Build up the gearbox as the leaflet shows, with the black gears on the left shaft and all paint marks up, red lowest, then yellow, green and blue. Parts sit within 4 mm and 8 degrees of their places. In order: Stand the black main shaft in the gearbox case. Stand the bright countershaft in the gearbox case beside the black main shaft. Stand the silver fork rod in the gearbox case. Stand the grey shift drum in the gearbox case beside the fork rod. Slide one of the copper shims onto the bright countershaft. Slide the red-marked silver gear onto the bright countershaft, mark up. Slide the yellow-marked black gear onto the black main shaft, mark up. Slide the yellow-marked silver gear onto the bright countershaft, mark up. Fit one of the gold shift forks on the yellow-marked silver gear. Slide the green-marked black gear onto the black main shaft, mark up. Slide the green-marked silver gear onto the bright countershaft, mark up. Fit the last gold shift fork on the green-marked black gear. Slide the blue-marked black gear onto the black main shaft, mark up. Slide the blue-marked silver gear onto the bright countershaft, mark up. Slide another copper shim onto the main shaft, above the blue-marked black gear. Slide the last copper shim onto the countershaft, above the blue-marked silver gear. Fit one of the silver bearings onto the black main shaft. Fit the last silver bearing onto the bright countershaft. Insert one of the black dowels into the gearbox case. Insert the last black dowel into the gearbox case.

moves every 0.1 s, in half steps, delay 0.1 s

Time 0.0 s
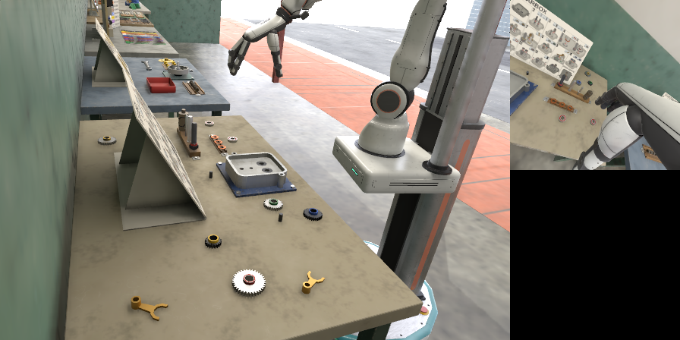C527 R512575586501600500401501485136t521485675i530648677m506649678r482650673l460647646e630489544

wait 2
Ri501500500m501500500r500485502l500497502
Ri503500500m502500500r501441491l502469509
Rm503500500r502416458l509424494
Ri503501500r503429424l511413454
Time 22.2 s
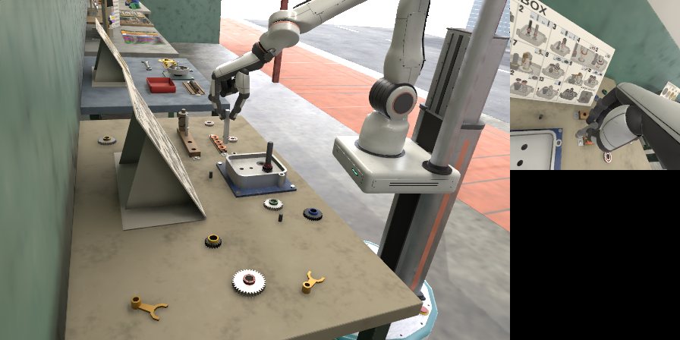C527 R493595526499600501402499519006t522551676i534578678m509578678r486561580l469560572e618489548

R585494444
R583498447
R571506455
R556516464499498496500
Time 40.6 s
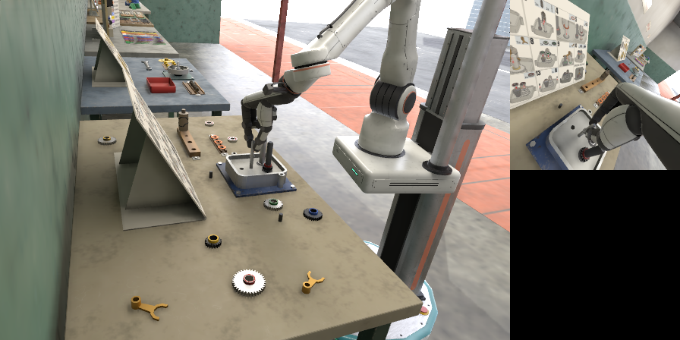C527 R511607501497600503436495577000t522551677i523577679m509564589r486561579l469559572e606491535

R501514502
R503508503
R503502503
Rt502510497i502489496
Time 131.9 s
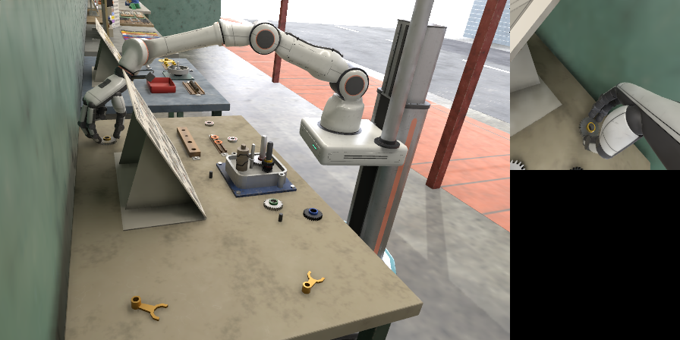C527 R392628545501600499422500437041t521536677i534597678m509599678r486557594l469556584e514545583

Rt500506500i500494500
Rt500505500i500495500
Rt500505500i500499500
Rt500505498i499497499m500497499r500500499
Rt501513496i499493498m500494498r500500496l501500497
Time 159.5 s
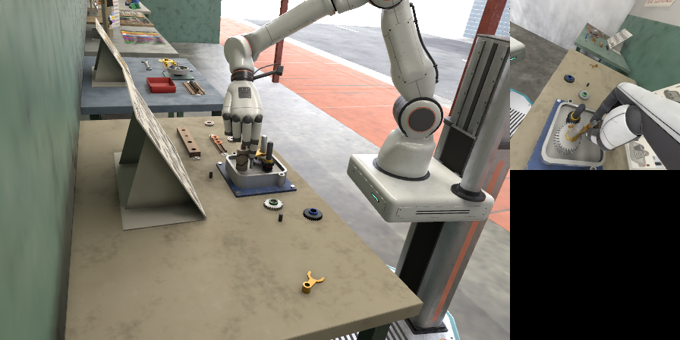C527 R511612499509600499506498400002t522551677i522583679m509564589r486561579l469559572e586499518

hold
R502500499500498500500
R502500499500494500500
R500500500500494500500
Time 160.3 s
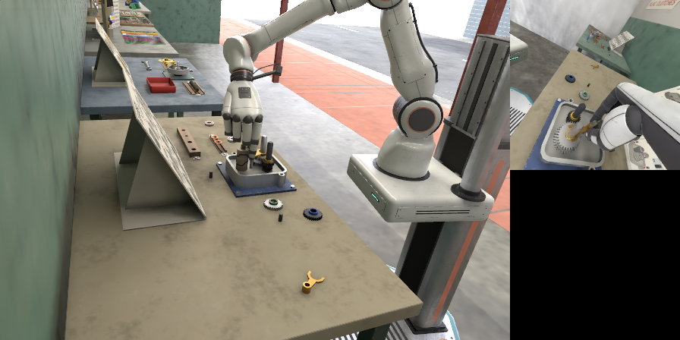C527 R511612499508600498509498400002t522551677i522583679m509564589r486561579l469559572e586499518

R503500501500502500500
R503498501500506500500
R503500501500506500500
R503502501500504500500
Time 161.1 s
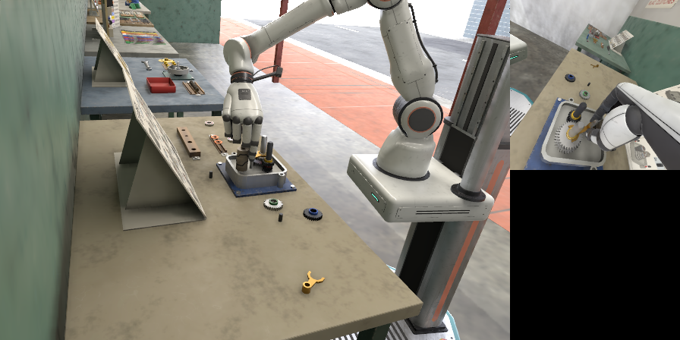C527 R511613499508600498507498400002t522551677i522583679m509564589r486561579l469559572e585499518

R502500499t500506498i501494498
Rt500501500i500499500
Rt500499500i500501500
R503500501t501499500i500502500
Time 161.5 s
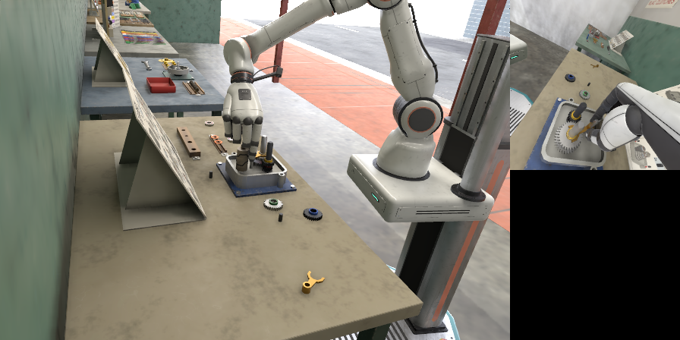C527 R511613499508600498507498400003t522550677i522584679m509564589r486561579l469559572e585499518

Rt501498500i500502500
Rt500497500i499503500
Rt500493499i499507499m500497504r500498505l501498504
Rt499495500i499505499m500499505l500498504
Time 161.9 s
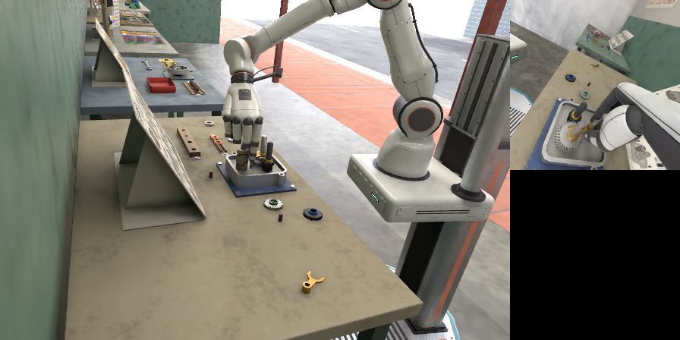C527 R511614499508600498507498400006t522547677i522586679m509565589r486561579l469559572e585499518

Rt500498500m500498511r500497510l501497508
Rm500499507r500499506l501498506
R502492499t500501500i500499500m500500504r500500505l501500505
R502480499m499500503r500500503l500500502
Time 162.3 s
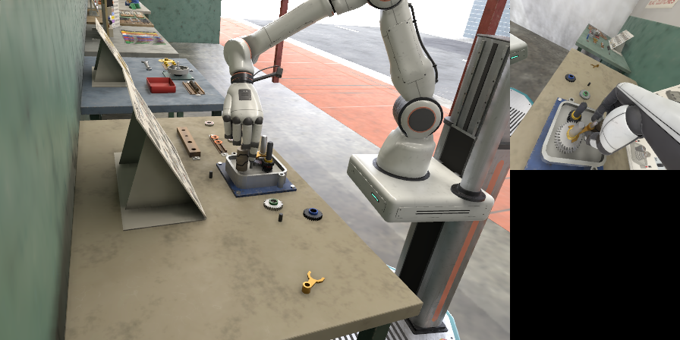C527 R511614499508600498507498400012t522543677i521591678m509562599r486558588l470556580e585499518

R501460502501502502500r500500503l500500503
R497442505501506502500m500500503
R492430509501512504500m500500503r500499502
R483424512502518506500m500500503r500499502l501500501
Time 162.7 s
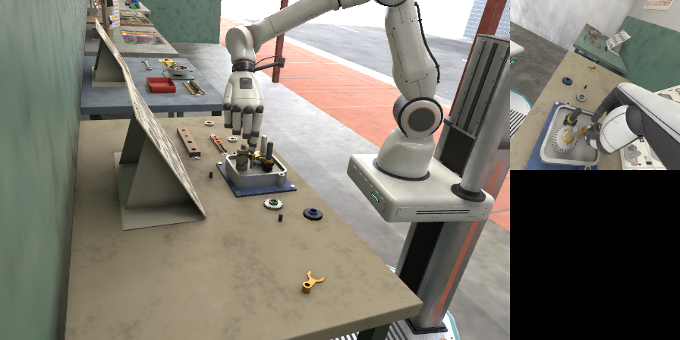C527 R510604500507600498504498400011t522543677i522591678m509561601r486558592l469556584e589497517

R479434513503522508500m500500503
R481456513503522508500m500501502
R489484510503516508500
R494508506502508506500
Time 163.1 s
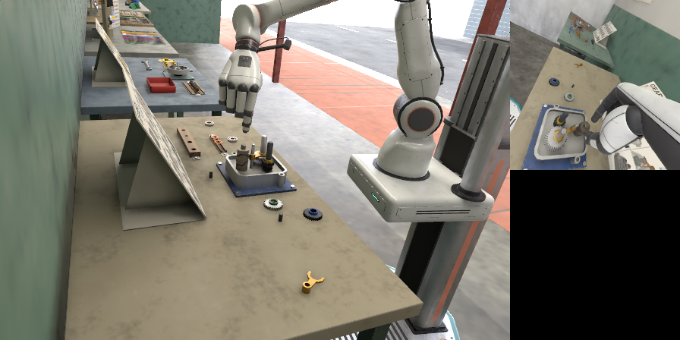C527 R505592503501600500489500401011t522543677i522590678m509562605r486557594l470556584e597494517

R497516503501504502500
hold
hold
hold
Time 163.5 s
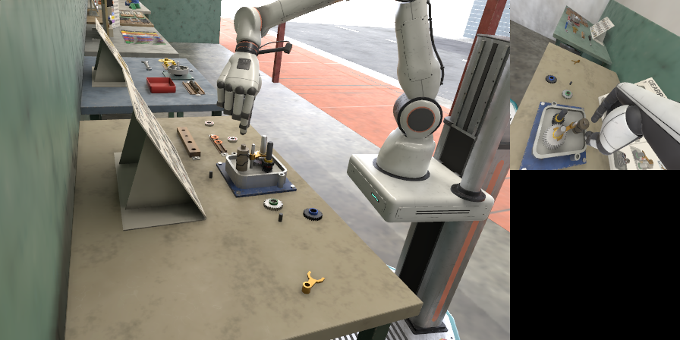C527 R505595503500600500486500401011t522543677i522590678m509562605r486557594l470556584e598494517

hold
hold
R502500499
hold
hold
R502498499
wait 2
Rt499494502i499508502
Rt499476503i498527503
Rt500461502i498544501
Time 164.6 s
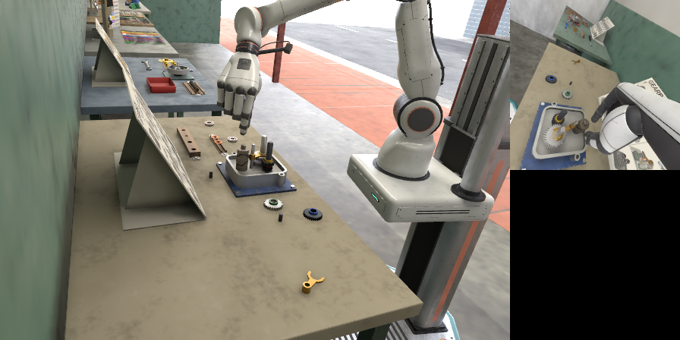C527 R505595503500600500486500401012t522543677i522590678m509562605r486557594l470556584e598494517

Rt501450497i500543497
Ri502530495
Rt500479496i502515496
hold
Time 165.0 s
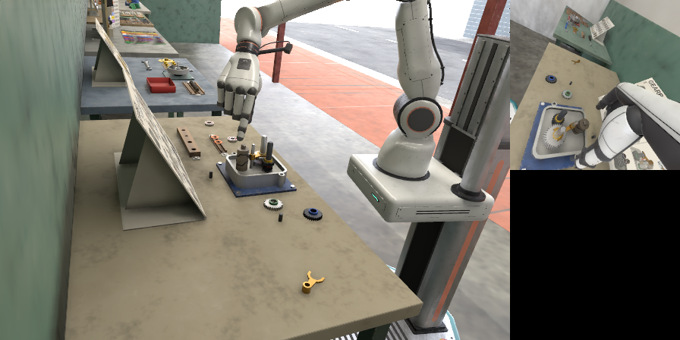C527 R505595503500600500486500401088t522491677i521639679m509562605r486557594l470556584e598494517

hold
hold
B500499500
B500492500
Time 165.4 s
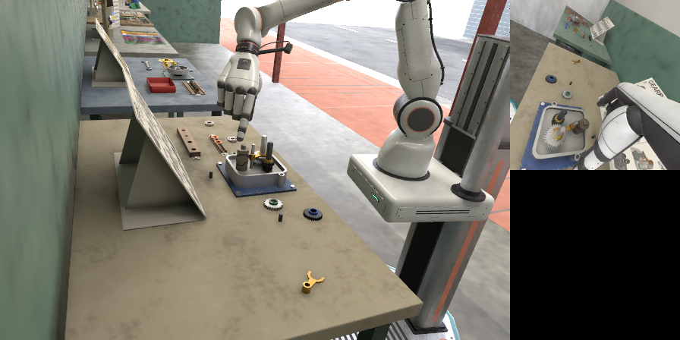C527 R505595503500600500486500401099t521484675i522648677m509562605r486557594l470556584e598494517

B499478499
B499463499
R500498506498500501500 B498451498
B498445498
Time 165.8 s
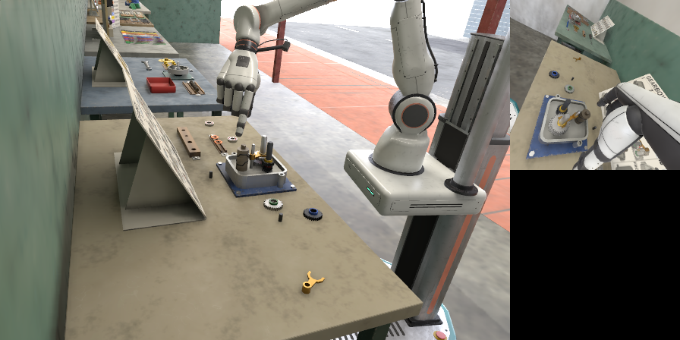C527 R503595514500600501486501401099t521484675i522648677m509562605r486557594l470556584e597494525

B498444498
R503500501 B499449498
B499459499
B499472499
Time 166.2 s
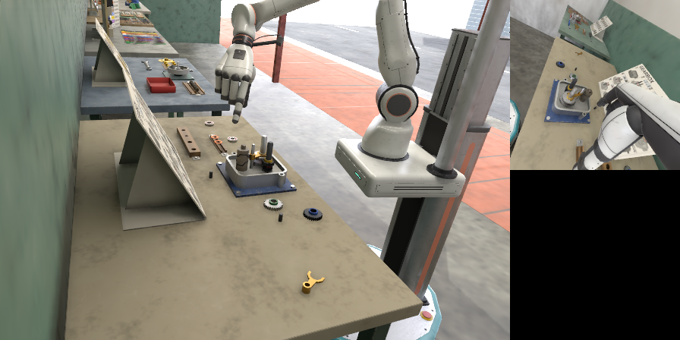C527 R500595536500600500485500401099t521484675i522648677m509562605r486557594l470556584e594494549

B499487499
hold
hold
R502498499
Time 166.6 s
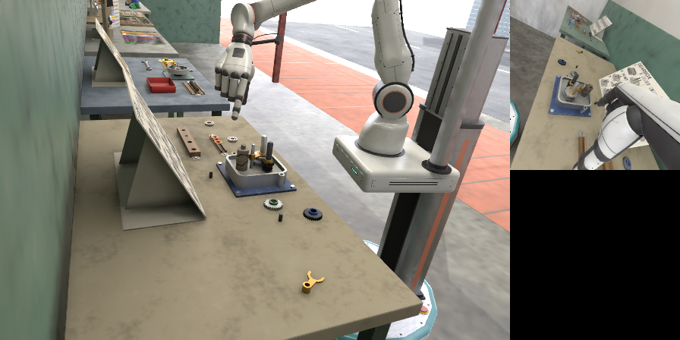C527 R500595543500600500485500401099t521484675i522648677m509562605r486557594l470556584e593494556

hold
hold
hold
R496478501500502500500t500504501i500495501
R486458503500508500500t500510501i500489501
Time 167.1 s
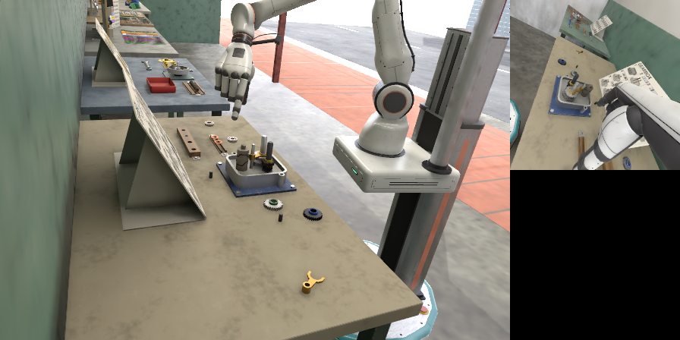C527 R500595543500600500485500401099t521484675i522648677m509562605r486557594l470556584e593494556

R465460508499520498500t500513501i500487501
R445482512499528498500t500513500i500490499
R434504516497534499500t500512500i500491499
R431518515497536499500t500513500i500488500
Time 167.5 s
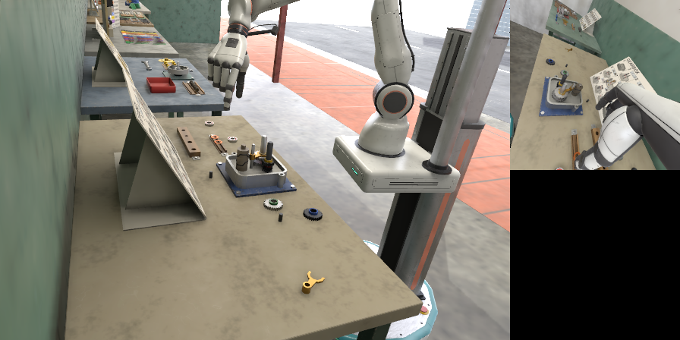C527 R492588545501600500472500404078t522498677i522633678m509562605r486557594l470556584e591494557

R431526515497536499500t500513500i500487500
R431530515498536501500t500512500i500487500
R432530517499536503500t500510500i500488493
R432530517499536503500t500509495i500488485
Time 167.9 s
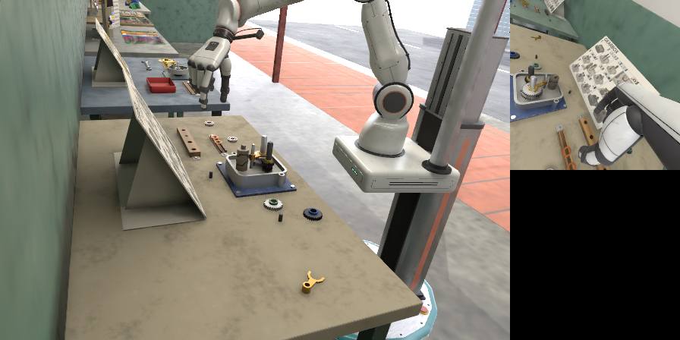C527 R477594548505600497448500415055t521514677i522617678m509562605r486557594l470556584e583498559

R429530515499536503500t500510488i502488480
R431530515499536503500t500509485i500496491
R431530515499538503500t500504490i501497493
R431530515499538503500t501504489
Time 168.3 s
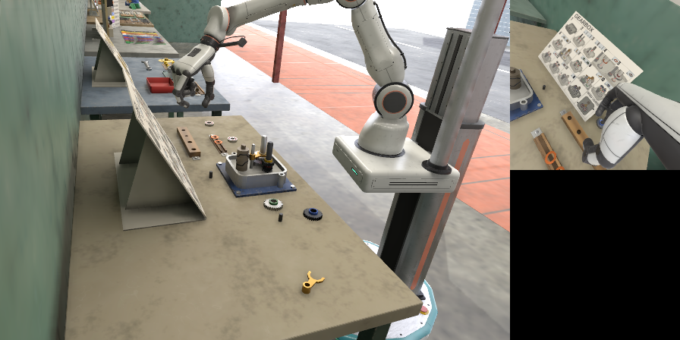C527 R463599551505600495429500429035t522526669i523602660m509562605r486557594l470556584e574503560

R431530515499536504500t502507492i500499501
R431530515499536504500t502511492i500496502m500500497r500500497l500500498
R431530515499536503500t500501500i500501500m500500501r499500500l500500501
R430530513497536503500t499500504i501496496m500500499r500500499l500500499
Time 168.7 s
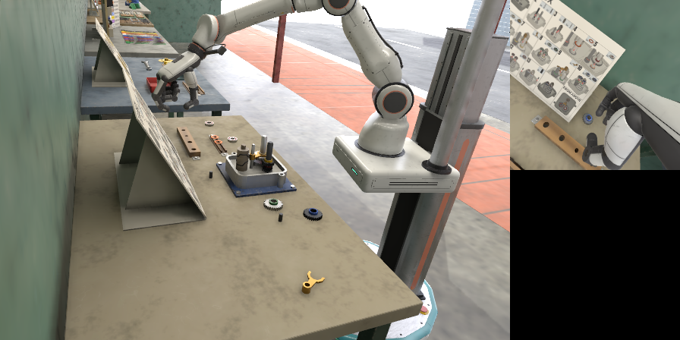C527 R448606554505600492413500451027t523533655i523601659m509562605r486557594l470556584e566509561

R429530515497538505500t499503503i501493495m500500496r500501496l500501497
R431530515499536504500t500498499i500501499m500500501r500500501l500500501
R432528512499536504500
R430530513499536504500r500500503l500500502
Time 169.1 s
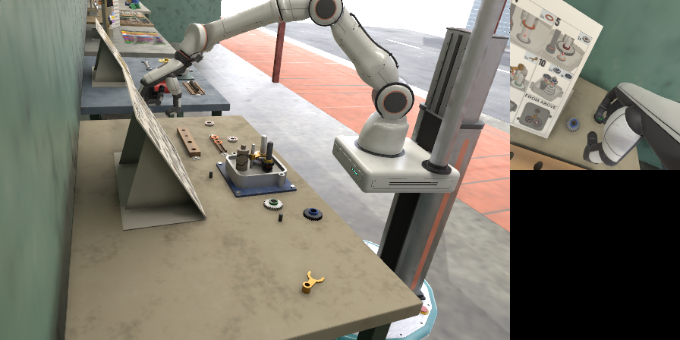C527 R431614558502599488402500480020t523537657i524595655m509562602r486558590l469556582e557518561

R431530515499536504500r500500501l501500500
R433534514499536504500l501500500
R444540510499530504500
R458544506499524504500
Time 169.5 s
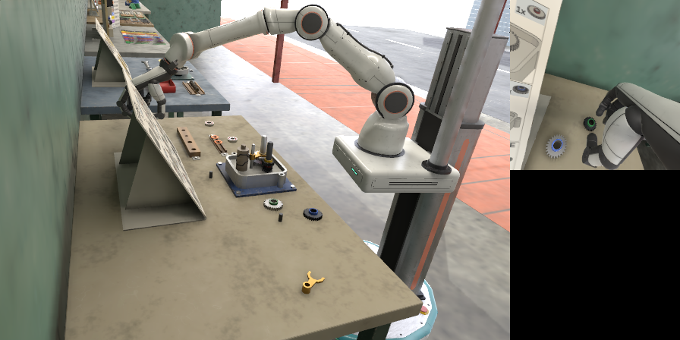C527 R416621561499599486400500506028t523532655i523600656m509562606r486557594l470556584e548529559

R478540503501514504500
R492532501
R500518500
hold
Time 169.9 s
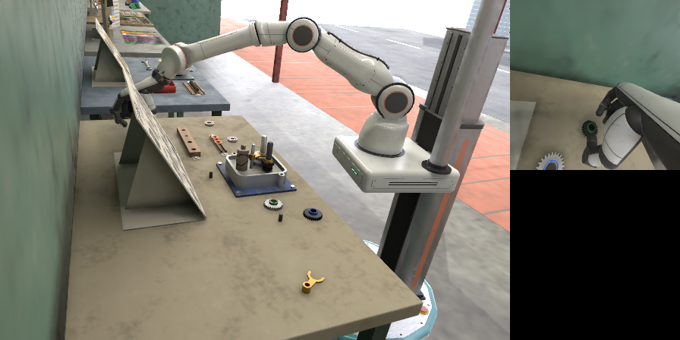C527 R409629562497599486402499518028t523532655i523601656m509562606r486557594l470556585e544537559

hold
hold
hold
hold
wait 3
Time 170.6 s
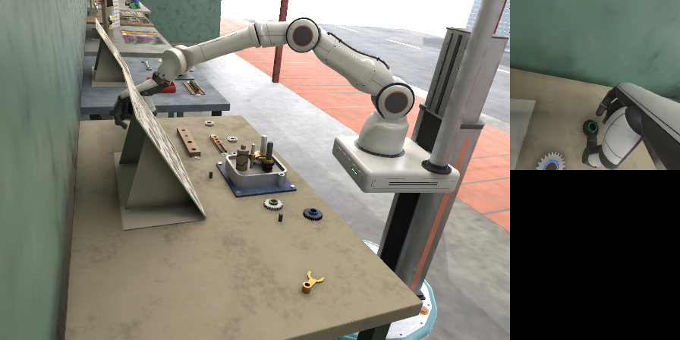C527 R409630562496599487402498518028t523532655i523601656m509562606r486557594l470556585e544537558

R502512499
R503526497
R503530497
R502518499
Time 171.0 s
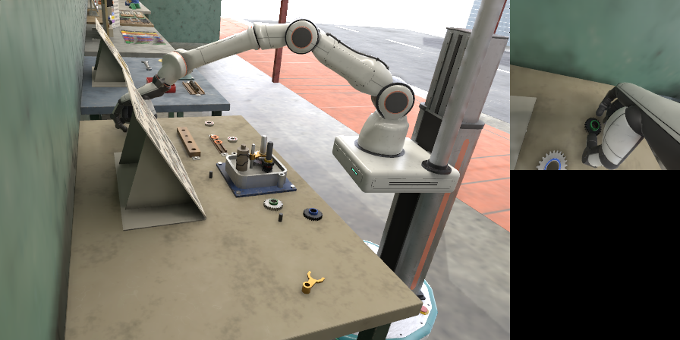C527 R410634562496599487402499518028t523532655i523601656m509562606r486557594l470556585e543538558

hold
hold
Rt501505500i501497500
Rt501507500i501495500
hold
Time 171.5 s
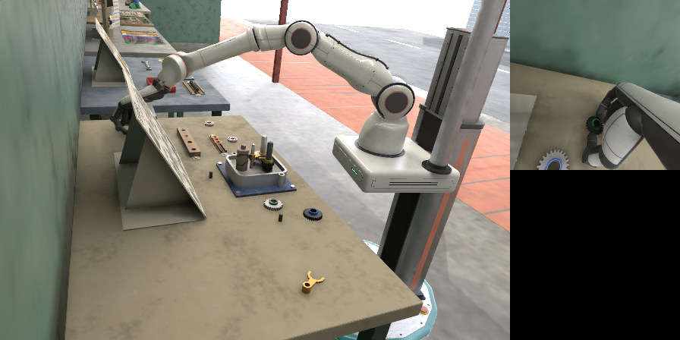C527 R409636562496599487402498518027t523533655i523600656m509562606r486557594l470556585e543539558

Rt500499500i499500500
Rt500505498i501494497m500500498r500500498l500500498
R502502499t501512496i502487495m500499495r500500496l500500496
Rt501518494i503483493r500500496l501500496
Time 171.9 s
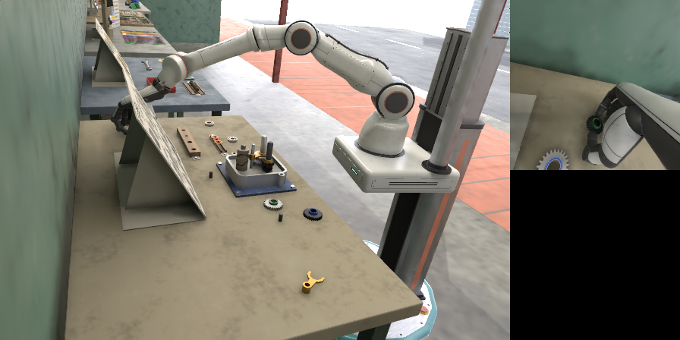C527 R409636562496599487402498518022t524537654i524597656m509562605r486557593l470556584e543539558

Rm500500495r500500496l501501496
Ri503484494m500500495r500500496l501501496
Rr500500496
Rm500500496r500501496l500501497
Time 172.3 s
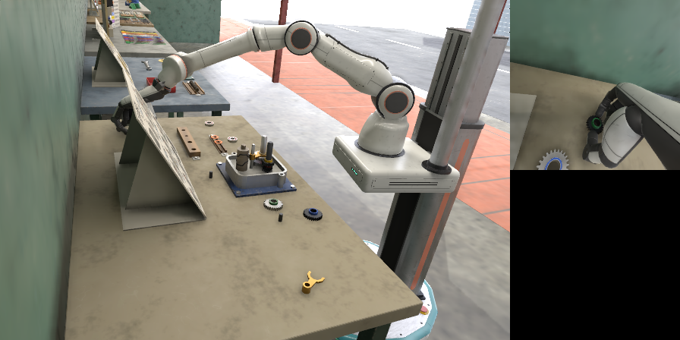C527 R409636562496599487402498518020t524537654i524596655m509562599r486557588l470557579e542539558

Rm500500496r500501496l500501497
R502498499
Rm500500496r499501496l500501497
hold
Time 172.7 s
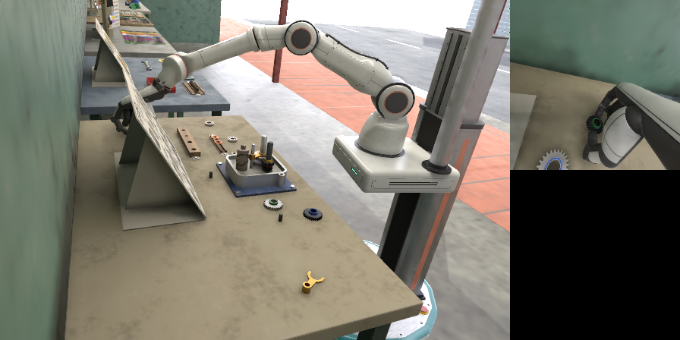C527 R409636562496599487402498518020t524538654i525596656m509562593r486558583l470558575e543539558

R502496499t502515495i502485495m500501497r499502497l500501498
Rt502516495i502484494m500502498l500501499
R502492499r500502499
R503488501r500502499
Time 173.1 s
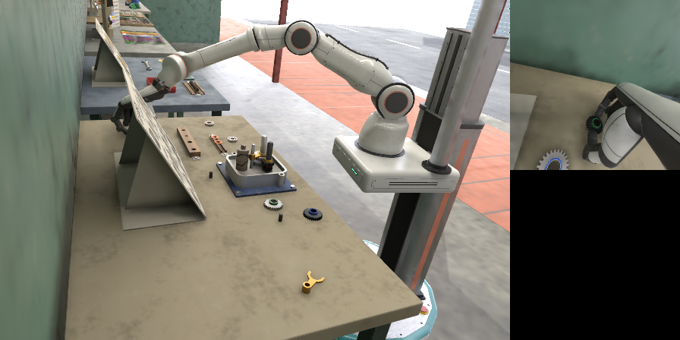C527 R409636562496599487402498518020t524538654i524596656m509563590r486559580l469559573e543538558

R503480501
R502474499t501512496i502489496m500501499l500500499
R502474499t500508497i501493498m500501498r500501499
R502478499t500507497i501494498m500500499
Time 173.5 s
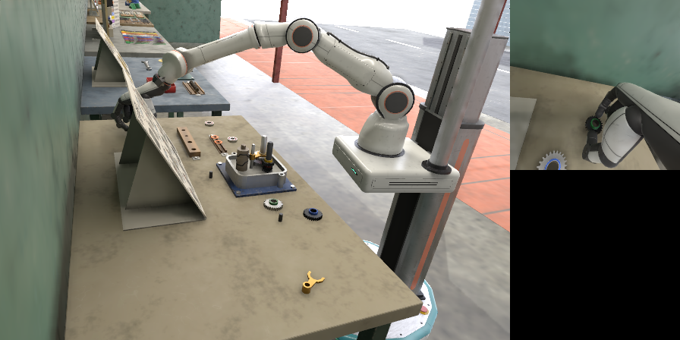C527 R410632562496599487402498518021t525538655i524596656m509564589r486561579l468560572e543537558

R502486499t500509496i501492497l501500500
Rt500511496i502490497m500500501
Rt500513495i502488495
Rt500515495i502487495
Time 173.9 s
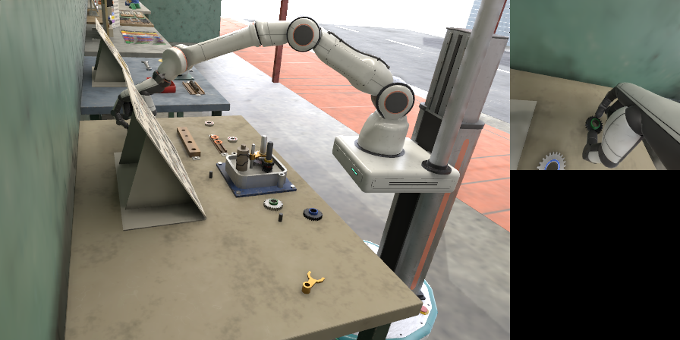C527 R410630562496599487402498518021t524538655i524596656m509564588r486562579l469560572e544536558

R503492501t501517493i502484493
R506474498498502501500i503484493
R513452494498506501500t502519493i503482493
R534436482500514500500
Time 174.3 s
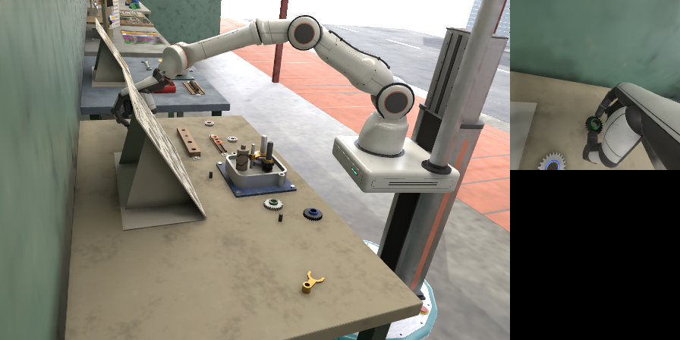C527 R410626561495599486402498519021t524538655i524596656m509564589r486562579l469560572e545535558

R557434470499524498500
R569446462499532498500
R573462461499534496500
R575474460499534496500
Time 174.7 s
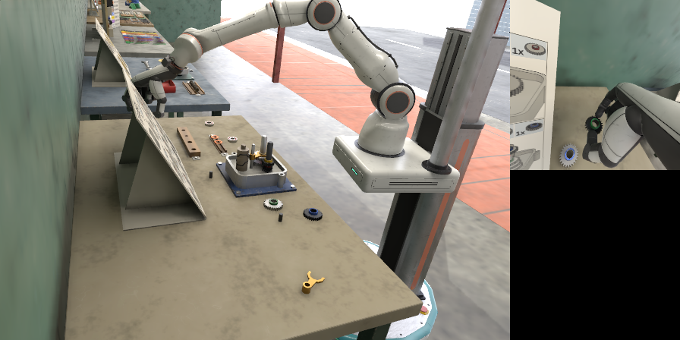C527 R422614555492599486407498538021t524538655i524596657m509564589r486562579l469560572e555519553

R577476459499536496500
R578476457501536496500
R578474457501536496500
R579476459499536496500
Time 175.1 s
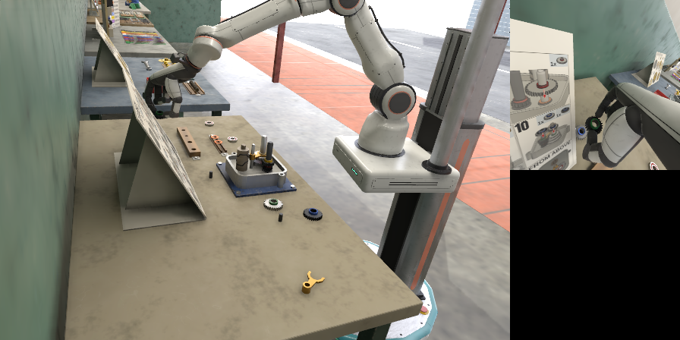C527 R438609546489598487421499561021t524538655i524596657m509564589r486562579l469560572e568507546

R577478459499536496500
R579478459499536496500
R577476459499536496500
R579476459498536494500
